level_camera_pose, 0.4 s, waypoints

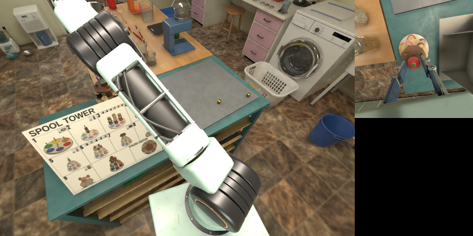R -342 470 568, 0 100 0, 60 0 -80, 46. Base. Head -18 54. Camera 696, 0 81 58, 100 0 0
R415618392500600500560500420046 B500500500 E500500

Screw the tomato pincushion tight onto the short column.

R415617392500600500600500493046
